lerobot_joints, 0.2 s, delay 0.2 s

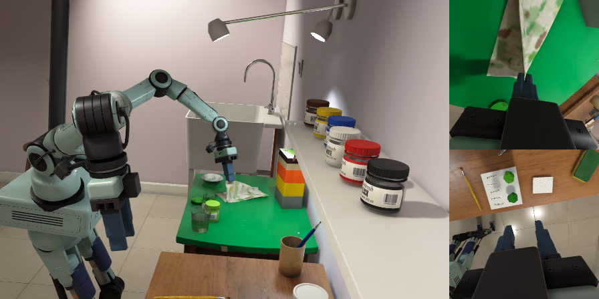R joints 19 44 -93 50 -116 -97 101, 303 -636 285, 18 0 -98, 0 -100 0, 39. L joints 46 44 35 86 -24 40 31, 485 310 50, 26 -34 -90, 60 -67 43, 2. Torso joints 333. Camera 490 -1308 668, -2 96 -29, 100 4 6
{"right_j1.pos": 19.4, "right_j2.pos": 44.3, "right_j3.pos": -92.6, "right_j4.pos": 49.7, "right_j5.pos": -115.7, "right_j6.pos": -96.9, "right_j7.pos": 100.8, "right_grip.pos": 42, "left_j1.pos": 45.7, "left_j2.pos": 43.8, "left_j3.pos": 34.8, "left_j4.pos": 86.2, "left_j5.pos": -23.8, "left_j6.pos": 39.5, "left_j7.pos": 30.8, "left_grip.pos": 2, "t1.pos": 333.3}

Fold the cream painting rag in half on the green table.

{"right_j1.pos": 19.5, "right_j2.pos": 44.3, "right_j3.pos": -92.5, "right_j4.pos": 49.5, "right_j5.pos": -115.6, "right_j6.pos": -97.0, "right_j7.pos": 100.8, "right_grip.pos": 42, "left_j1.pos": 59.8, "left_j2.pos": 53.4, "left_j3.pos": 44.3, "left_j4.pos": 84.2, "left_j5.pos": -21.6, "left_j6.pos": 43.0, "left_j7.pos": 4.9, "left_grip.pos": 0, "t1.pos": 333.3}
